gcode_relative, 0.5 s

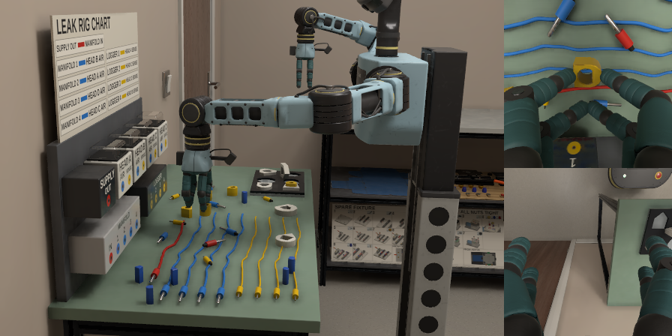R 273 -387 287, 0 0 -100, 0 100 0, 112, tips 19 -66 131, 19 66 131, -19 66 131, -19 -66 131. L 527 396 86, 1 1 -100, 4 100 1, 22, tips 19 19 130, 19 -19 131, -19 -6 126, -19 6 126. Base. Camera 306 1785 542, 6 -97 -25, -100 -7 2

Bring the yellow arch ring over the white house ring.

T2 G91 G1 X-45.2 Y-108.6 Z0.4 A0.0 B-0.1 C-55.1 S7.4
